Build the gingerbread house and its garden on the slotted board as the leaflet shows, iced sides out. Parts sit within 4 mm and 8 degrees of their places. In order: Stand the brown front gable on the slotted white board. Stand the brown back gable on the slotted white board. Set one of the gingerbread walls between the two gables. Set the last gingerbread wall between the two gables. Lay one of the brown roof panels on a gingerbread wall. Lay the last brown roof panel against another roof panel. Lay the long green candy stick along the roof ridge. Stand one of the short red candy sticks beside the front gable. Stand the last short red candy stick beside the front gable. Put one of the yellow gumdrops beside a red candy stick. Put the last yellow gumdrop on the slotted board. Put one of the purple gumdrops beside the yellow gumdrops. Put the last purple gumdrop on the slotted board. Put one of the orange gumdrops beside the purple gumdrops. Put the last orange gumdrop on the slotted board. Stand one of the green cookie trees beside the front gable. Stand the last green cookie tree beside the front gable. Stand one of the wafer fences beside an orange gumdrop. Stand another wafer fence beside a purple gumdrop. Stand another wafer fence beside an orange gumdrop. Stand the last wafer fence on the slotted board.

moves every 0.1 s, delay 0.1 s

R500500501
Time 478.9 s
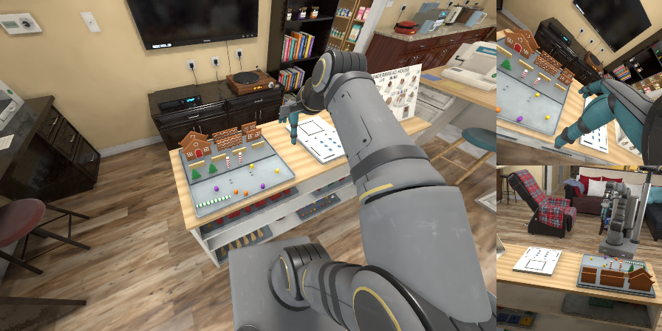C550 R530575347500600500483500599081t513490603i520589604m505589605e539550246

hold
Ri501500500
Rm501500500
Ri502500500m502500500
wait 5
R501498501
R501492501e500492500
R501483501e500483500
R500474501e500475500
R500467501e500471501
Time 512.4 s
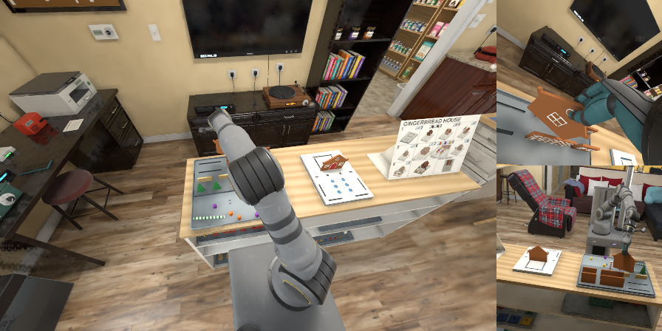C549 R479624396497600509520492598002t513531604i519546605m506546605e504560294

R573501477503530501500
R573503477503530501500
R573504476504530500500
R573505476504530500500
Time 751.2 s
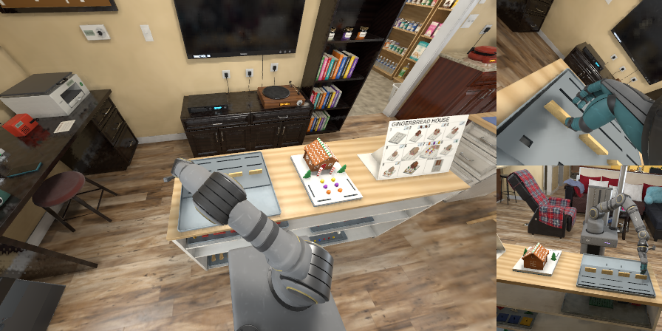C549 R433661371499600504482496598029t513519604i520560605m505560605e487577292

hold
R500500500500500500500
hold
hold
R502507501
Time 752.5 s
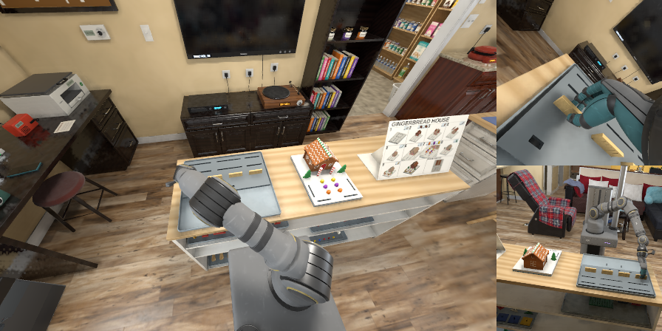C549 R433670371499600504482496598011t513527605i520549606m505550605e484582293

Rt500505500i500494500m500495500
R501497500t500505500m500495500
R501494500t500502500m500499500
R501490500t500507498i498495498m500498498
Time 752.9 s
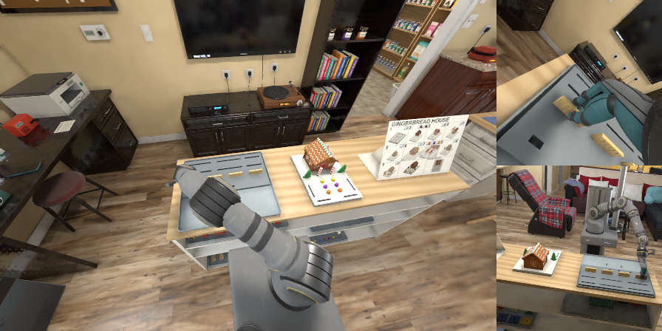C549 R433670371499600504482496598004t513529605i521545607m505546606e484582293

R501486501t501513495i498493497m499496497
R501482501t501515494i497492497m499494497
R501480501
R501485501t502515495i498490497m500493497
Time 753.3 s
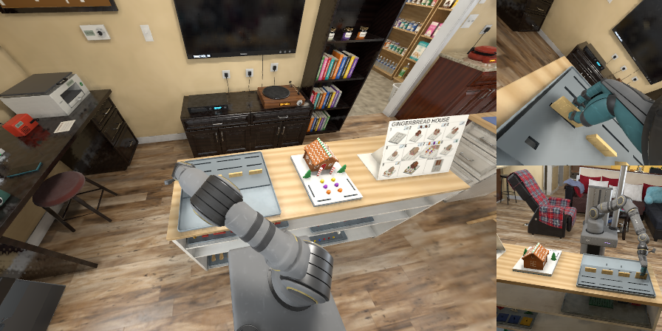C549 R433665371499600504482496598002t512531604i520545606m505546605e485579293

Rt502514495i498490496
hold
R501498500
hold
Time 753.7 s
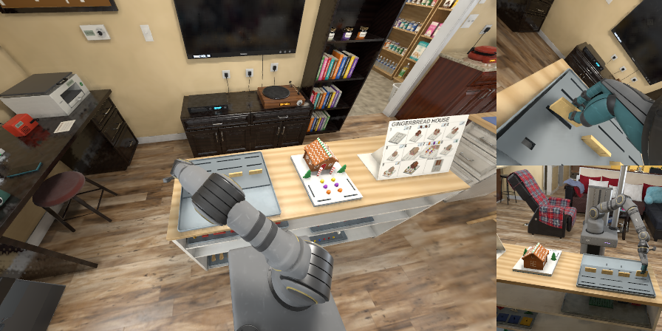C549 R433663371499600504482496598002t512530604i520544606m506546605e486578293

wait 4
R502499500
hold
hold
hold
R508494494t503515495i498492497
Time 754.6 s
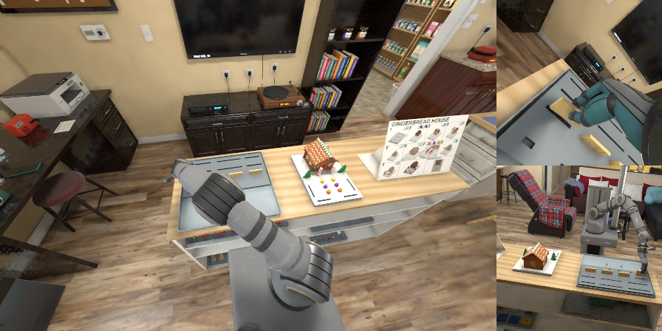C549 R433662371499600504482496598002t512530604i520544606m506546605e486578292

R517489487500500501500
R533482480497500502500
R547477477493500503500
R560476479487501506500
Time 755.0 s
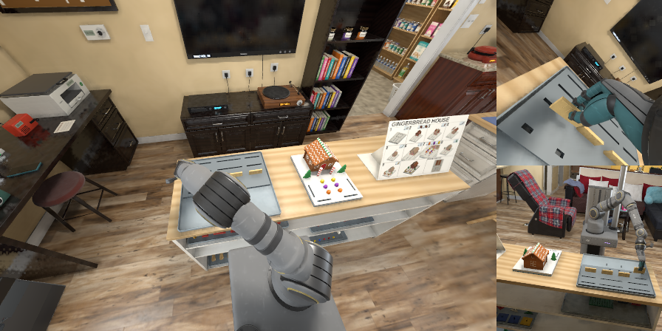C549 R439659367498600503482497598002t512530605i521544606m506546605e489573289

R568478482482502508500
R573482486478503511500
R575485489476504513500
R575489491475504514500
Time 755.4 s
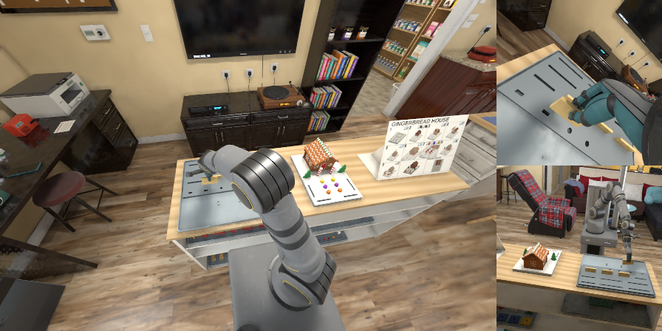C549 R460653361489598484485514598002t512530605i521544606m506546605e507559291

R575491493475505514500
R577494493476505514500
R579496494477505513500
R583498493481505511500
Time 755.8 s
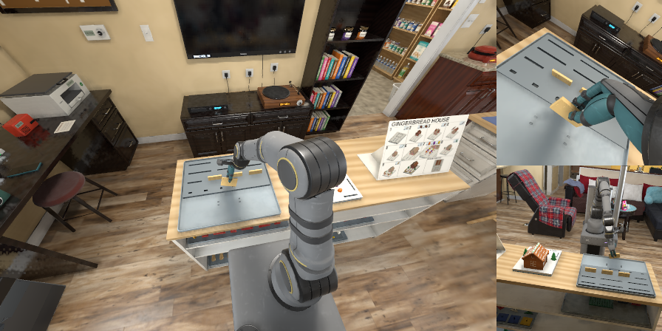C549 R483650357474588461487537592002t512530605i521544606m506546605e526554294

R586498492485504508500
R588498491491502503500t504515495m499492496
R589498491497500499500
R587499492503498495500
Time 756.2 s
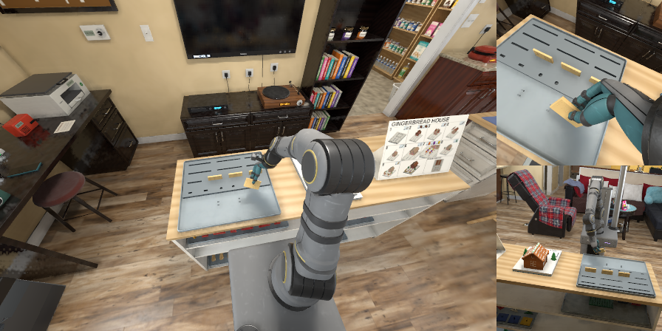C549 R510650355466579449487549586002t513530605i521544606m506546605e536553294

R586500492508496491500
R583500491512496489500
R582501491514495487500
R581503491515496487500
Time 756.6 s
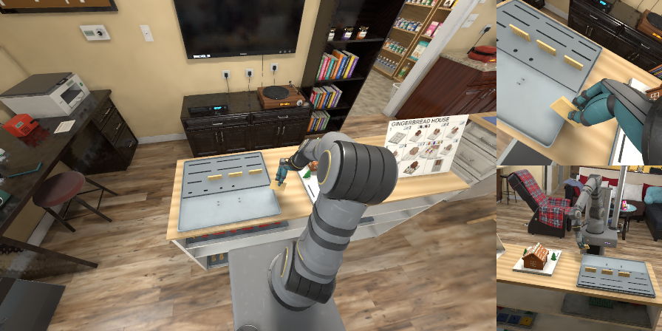C549 R537650352474586456488542590002t513530605i521544606m506545605e541552289

R581507491514496487500
R582513491512497489500
R581519491509498491500
R577523492506499494500
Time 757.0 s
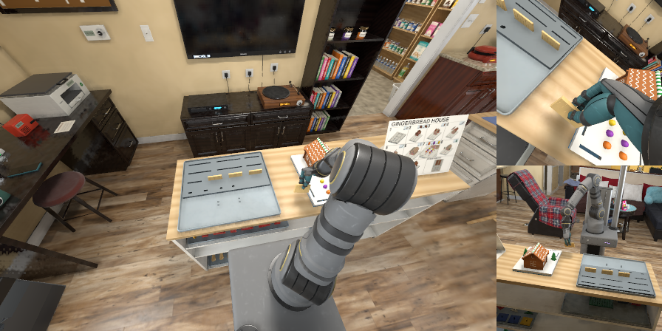C549 R563653350487594469489530595002t514530605i521544606m506545605e545551287

R570524492
R556521494
R542516495
R525510497
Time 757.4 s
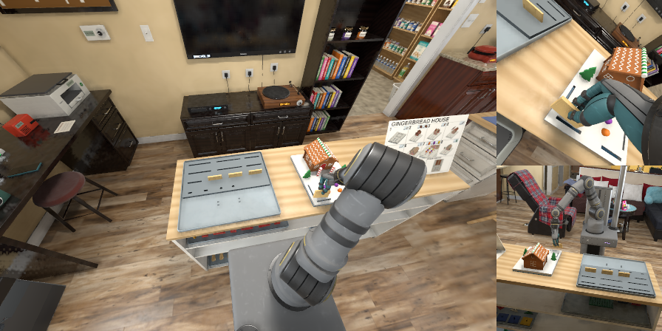C549 R584660348491596472489527596002t514530605i521544606m506545605e555556291

hold
hold
hold
hold
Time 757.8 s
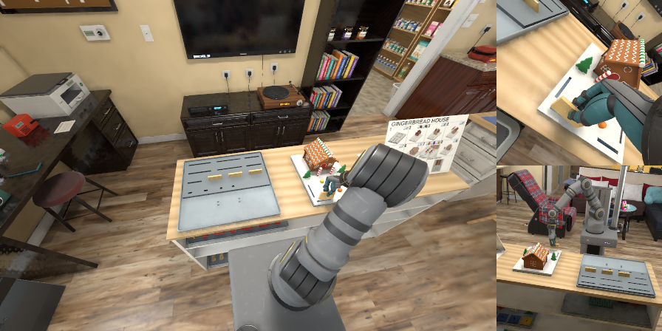C549 R589662347491596473490526596002t514530605i521544606m506545605e559558293

hold
Rt502515495m499494497
hold
R499500501
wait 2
R499505501499497501500
R500509502499494502500
R500512502499494502500
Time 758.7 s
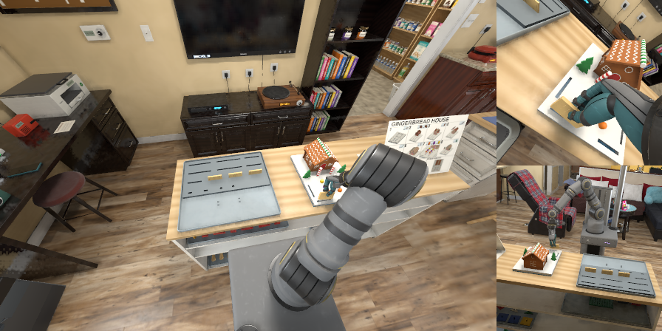C549 R589662347491596472488527596002t513530605i521544606m505545605e559558293

R500512502
R499509502500498501500
R498505503
R498503504
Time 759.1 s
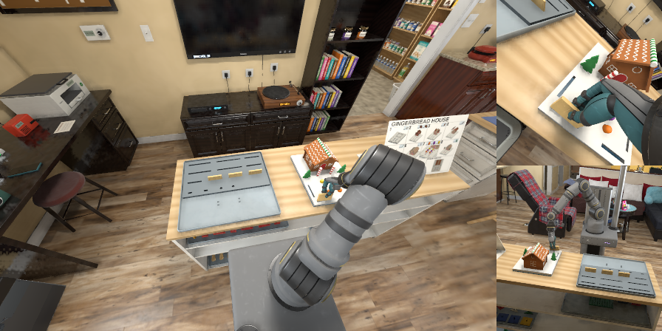C549 R589666348491595471483527595002t513530605i521544606m505545605e561561295

R498501504502500500500
R499500500510501501500
R501500494518502502500
R505500491522503502500
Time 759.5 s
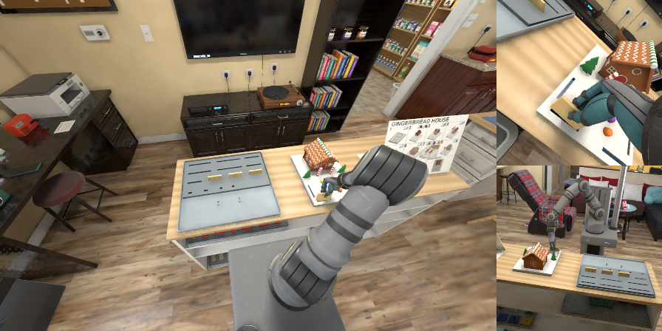C549 R588667349490597476483522596002t514530605i521545606m505545605e562561295

R507500491521503500500
R506500494517502497500
R503502496512501494500
R499502497508501493500
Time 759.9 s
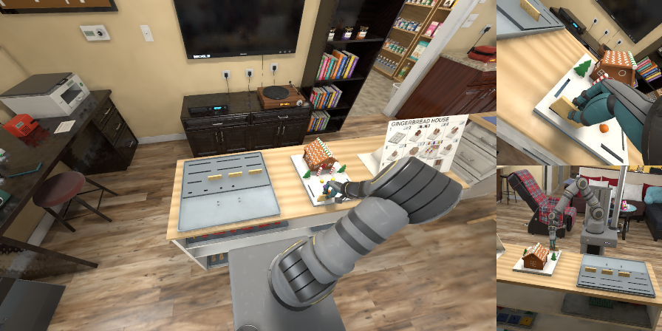C549 R590667347490599498486501599002t514530605i521544606m505545605e567560287

R498503497505500492500
R497504498503500494500t501515494i497491496
R497504499
hold
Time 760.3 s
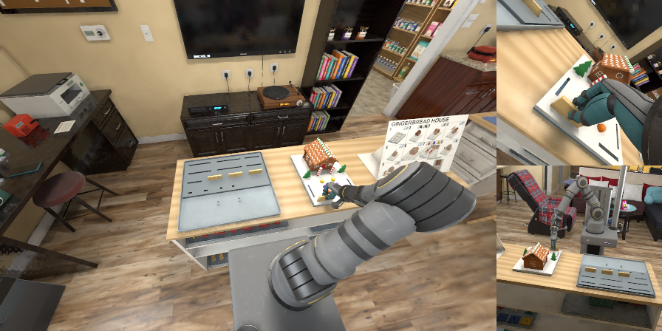C549 R589668346498600504486496599002t513530605i521544606m505545605e568559283

R499502500
hold
hold
hold
R500501500
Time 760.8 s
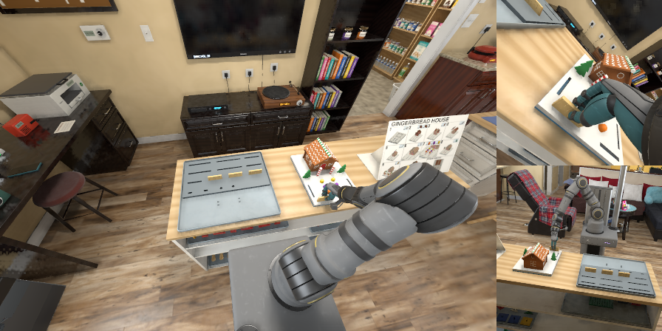C549 R589668346498600504486496599002t513530604i521544606m505545605e568559283

R500502500501501499500
R499503500502501498500
R499504499t501512496i498493498m500496498
R499502500t500504499i499498499m500498499
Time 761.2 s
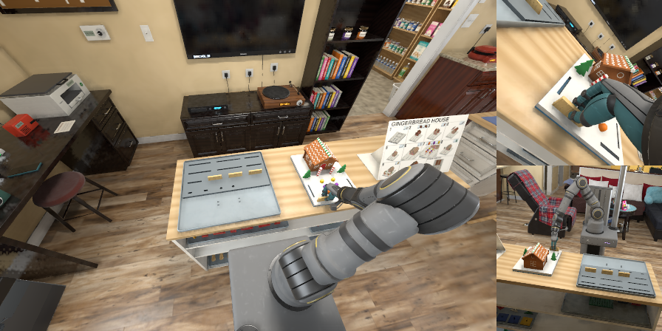C549 R589669346500600505487495599002t513530604i521544606m505545605e569559283

R499500500501500499500t500499500i500501500m500501500
R500499501t500499500
R500497501t500499500i500502500m500502500
R500491501t500498500i500502500m500502500
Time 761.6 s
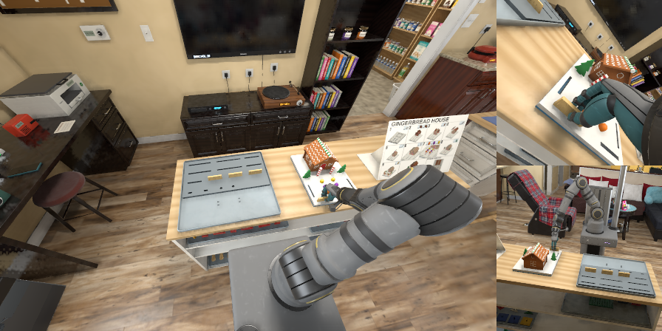C549 R589669346501600507487494599006t513528605i521546606m505547606e569559282

R500484501t500495500i500507500m500506500
R500479500t500493500i500511500m500508500
R500478500t500496500i500508500m500507500
R500483500
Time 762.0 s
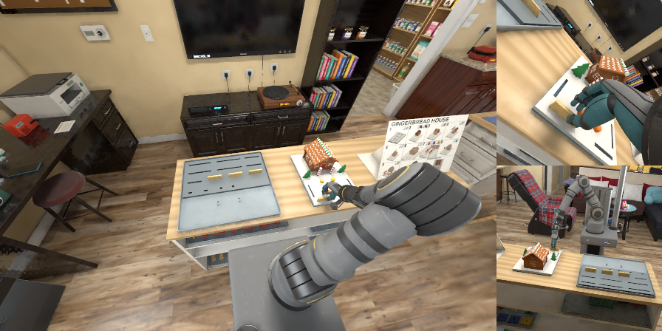C549 R589664346501600507487493599019t512523605i521554606m505554605e566557281

hold
hold
R500499501
hold
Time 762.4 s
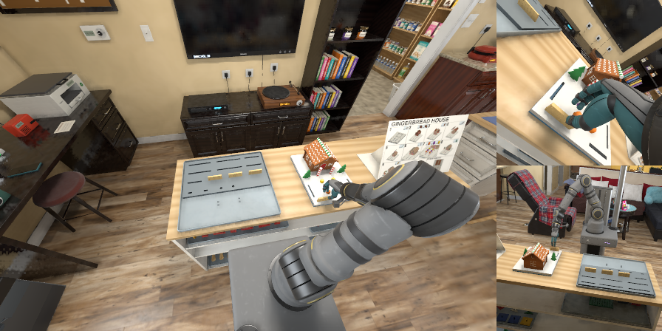C549 R589661346501600507487494599022t512522605i521556606m505556606e563555280

hold
R489497502t500496500i499504500m500504500
R477494504
R458490507499500501500
R443487509497500502500
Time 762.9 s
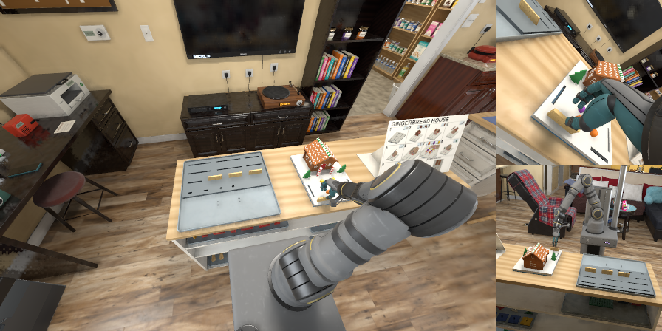C549 R585660346501600507487494599028t512519605i520560606m505559606e561555280

R431486511493500505500
R424486512490499508500
R421488511487499510500
R420490510484500512500
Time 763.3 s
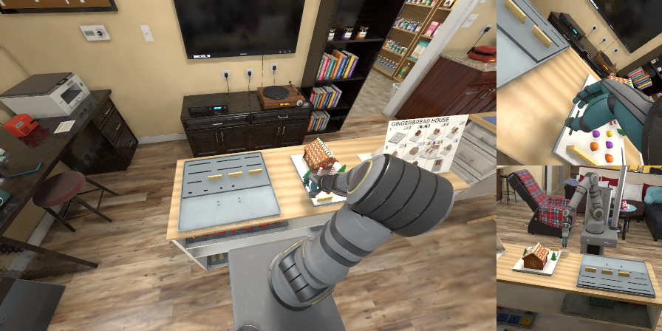C549 R560655350494600497486502599029t512518605i520560606m505560606e547550279

R420493510482501513500
R420495510482502514500
R420498511483503513500
R420499512484503511500
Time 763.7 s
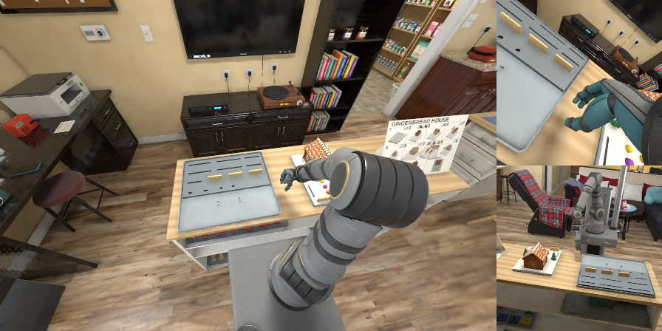C549 R538654352482596481486517598029t512518605i520560606m505560606e543549281

R422500512487502509500
R428500511491502506500
R441500509495501504500
R455500506
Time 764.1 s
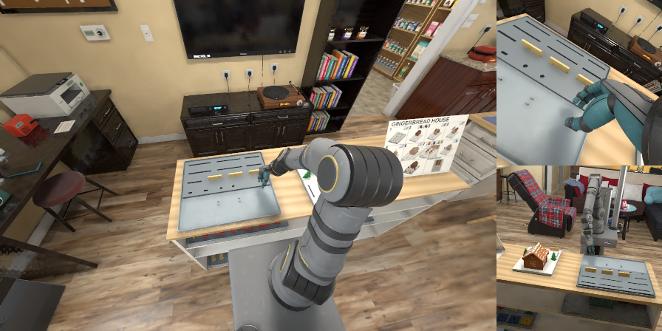C549 R513654355473591468486529595029t512518605i520560606m505560606e541551287

R473500504
R486500502
hold
hold
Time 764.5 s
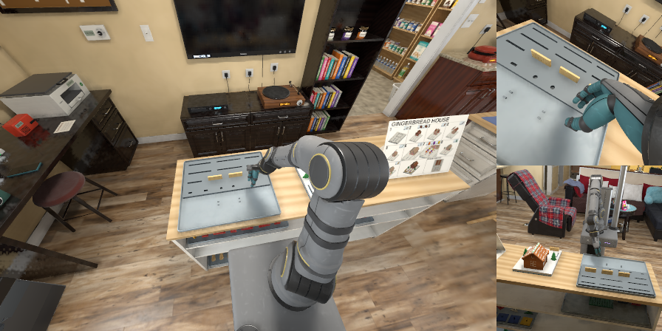C549 R504654356472590467485530594029t512518605i520560606m505560606e538552290

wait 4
R501500500
R502500500
hold
hold
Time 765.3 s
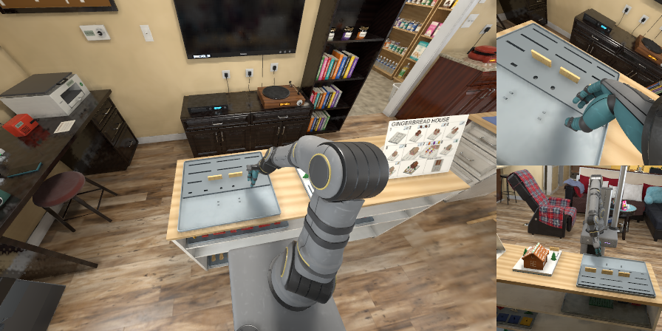C549 R504654356472590468486529594029t512518605i520560606m505560606e538552290

hold
hold
B500492500
B501478500
B501463499
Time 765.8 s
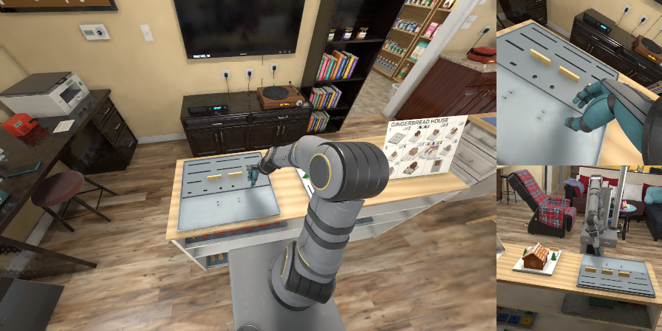C549 R506654356472590468486529595029t512518605i520560606m505560606e540552291

B501452499
B502445500
B502443500
R500500501 B502447499
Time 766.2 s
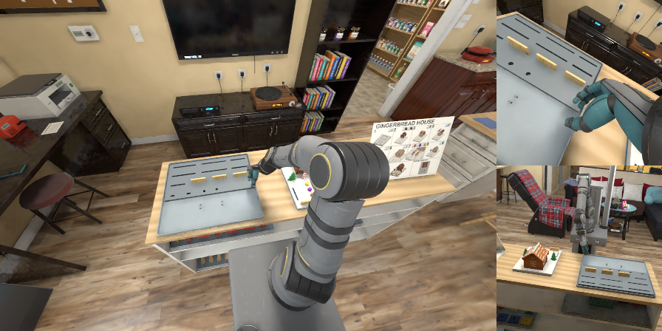C549 R512651357472590468485529594029t512518605i520560606m505560606e543549291

B501456499
B501468500
B501483500
hold
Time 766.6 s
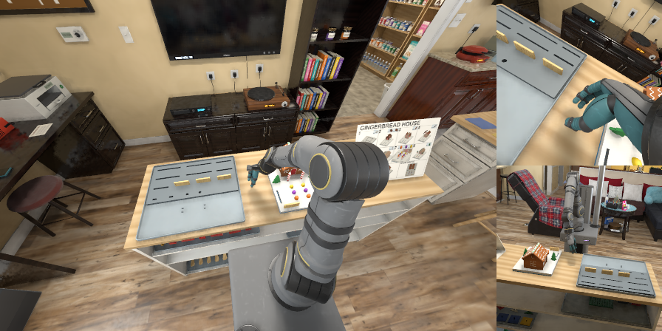C549 R503652358471590468486529595029t512518605i520560606m505560606e535551292

hold
hold
hold
hold
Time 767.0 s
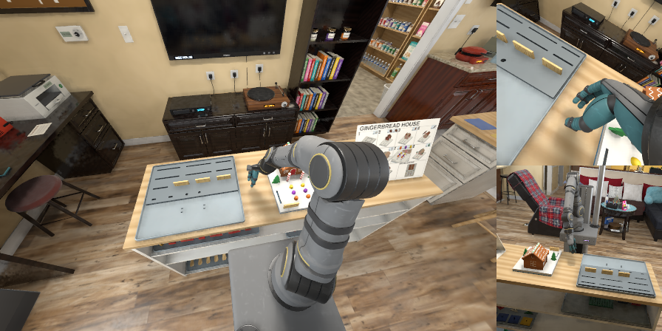C549 R503652358471590468486529595029t512518605i520560606m505560606e537551292

hold
R489500499
R476500498502499499500
R457500500504498498500
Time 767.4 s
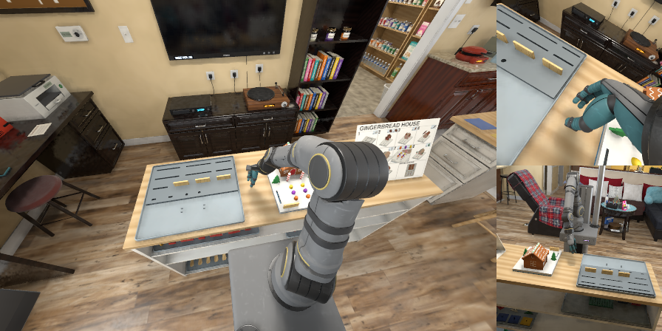C549 R501652358471590468486529595029t512518605i520560606m505560606e536551292

R442500502507497496500
R429501506510497493500
R421502508513497491500e452508506
R419502509516497489500e443511502
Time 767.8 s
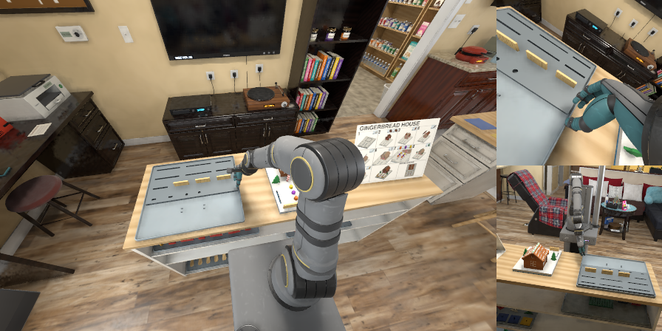C549 R483653359478594474485523596029t512518605i520560606m505560606e529551294

R419502508518497489500
R418502509518497489500
R416502510518498490500
R413503511516498491500
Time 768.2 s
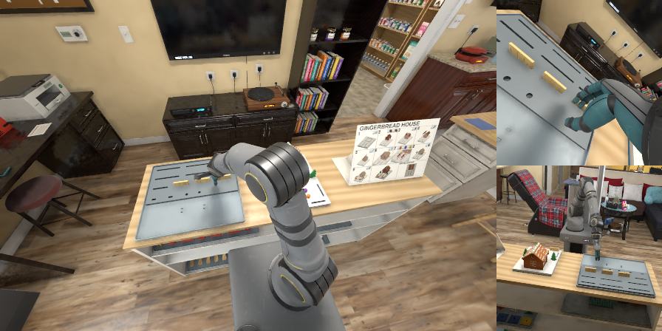C549 R458654362490599489483509598029t512518605i520560606m505560606e510556294

R411506511514499493500
R416510511509499495500
R423513510
R438514509503500499500
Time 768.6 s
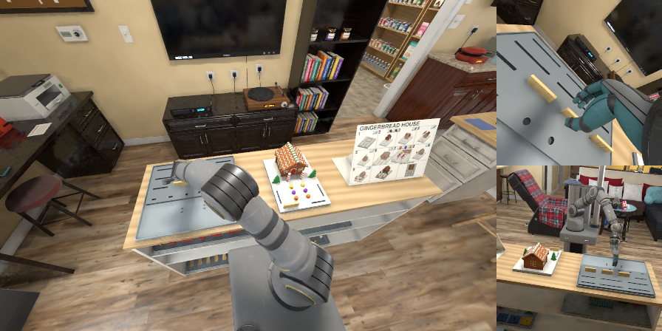C549 R428657367499600503482497598029t512518605i520560606m505560606e488572294

R454513506
R472510504
R486506502
hold
